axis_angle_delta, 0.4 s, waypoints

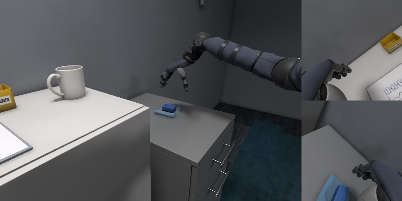R 584 -535 142, 1 -1 -100, 99 12 1, 96, tips 15 -12 123, 21 106 124, 4 106 125, -12 106 121, -28 104 102. L 579 246 446, 0 0 -100, -100 0 0, 96, tips 15 12 123, 21 -106 124, 4 -106 125, -13 -107 122, -28 -104 102. Camera 180 142 388, 58 -73 -37, -79 -62 -1

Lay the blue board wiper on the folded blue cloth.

right position: -3.0 1.7 4.2; rotation: 0.70 0.71 0.03 0.8; thumb: 0.0 -0.1 0.1; index: 0.0 0.0 0.0; middle: 0.1 0.0 0.0; ring: 0.0 0.0 0.0; little: 0.0 0.0 0.0
left position: 0.0 0.0 0.0
